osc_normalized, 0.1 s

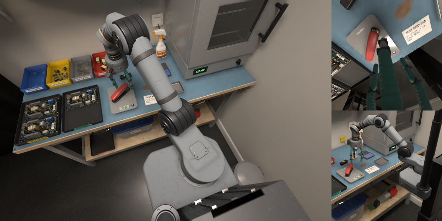R 616 191 148, 1 1 -100, 9 -100 -1, 84. Camera 4 147 799, 48 -16 -86, -32 -95 0

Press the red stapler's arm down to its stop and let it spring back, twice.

[-0.053, -0.018, 0.034, -0.003, -0.005, 0.000, -0.80]
